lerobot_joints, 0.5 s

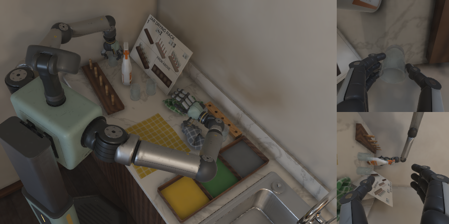R joints 72 68 -99 88 16 66 68, 555 -222 1140, 7 100 2, -17 -1 99, 84, tips 0 -52 145, 23 50 146, 0 50 147, -23 49 146. L joints 94 25 -116 45 -66 8 74, 739 360 978, 20 13 -97, -77 64 -7, 56, tips 0 38 145, 23 -24 147, 0 -36 147, -23 -29 147. Torso joints 815. Base. Camera -400 -730 2320, 56 32 -76, 57 -82 8
{"right_j1.pos": 72.2, "right_j2.pos": 68.2, "right_j3.pos": -99.5, "right_j4.pos": 88.5, "right_j5.pos": 15.8, "right_j6.pos": 66.2, "right_j7.pos": 68.4, "right_grip.pos": 66, "right_thumb_x.pos": 0.0, "right_thumb_y.pos": -51.6, "right_thumb_z.pos": 145.1, "right_index_x.pos": 23.0, "right_index_y.pos": 49.7, "right_index_z.pos": 146.4, "right_middle_x.pos": 0.0, "right_middle_y.pos": 49.8, "right_middle_z.pos": 146.7, "right_ring_x.pos": -23.0, "right_ring_y.pos": 49.4, "right_ring_z.pos": 146.5, "left_j1.pos": 94.1, "left_j2.pos": 25.5, "left_j3.pos": -116.5, "left_j4.pos": 45.2, "left_j5.pos": -66.1, "left_j6.pos": 8.5, "left_j7.pos": 74.4, "left_grip.pos": 44, "left_thumb_x.pos": 0.0, "left_thumb_y.pos": 37.5, "left_thumb_z.pos": 145.1, "left_index_x.pos": 23.0, "left_index_y.pos": -24.3, "left_index_z.pos": 146.6, "left_middle_x.pos": 0.0, "left_middle_y.pos": -35.8, "left_middle_z.pos": 146.7, "left_ring_x.pos": -23.0, "left_ring_y.pos": -29.2, "left_ring_z.pos": 146.9, "t1.pos": 815.4, "forward.pos": 0.0, "left.pos": 0.0, "turn_left.pos": 0.0}

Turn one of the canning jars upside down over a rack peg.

{"right_j1.pos": 72.2, "right_j2.pos": 68.2, "right_j3.pos": -99.5, "right_j4.pos": 88.5, "right_j5.pos": 15.8, "right_j6.pos": 66.1, "right_j7.pos": 68.3, "right_grip.pos": 67, "right_thumb_x.pos": 0.0, "right_thumb_y.pos": -51.5, "right_thumb_z.pos": 145.1, "right_index_x.pos": 23.0, "right_index_y.pos": 50.1, "right_index_z.pos": 146.4, "right_middle_x.pos": 0.0, "right_middle_y.pos": 50.1, "right_middle_z.pos": 146.7, "right_ring_x.pos": -23.0, "right_ring_y.pos": 49.8, "right_ring_z.pos": 146.5, "left_j1.pos": 94.1, "left_j2.pos": 25.5, "left_j3.pos": -116.5, "left_j4.pos": 45.2, "left_j5.pos": -66.1, "left_j6.pos": 8.5, "left_j7.pos": 74.4, "left_grip.pos": 26, "left_thumb_x.pos": 0.0, "left_thumb_y.pos": 22.5, "left_thumb_z.pos": 142.1, "left_index_x.pos": 23.0, "left_index_y.pos": -13.5, "left_index_z.pos": 144.8, "left_middle_x.pos": 0.0, "left_middle_y.pos": -27.5, "left_middle_z.pos": 145.7, "left_ring_x.pos": -23.0, "left_ring_y.pos": -21.0, "left_ring_z.pos": 144.8, "t1.pos": 815.4, "forward.pos": 0.0, "left.pos": -0.1, "turn_left.pos": 0.0}
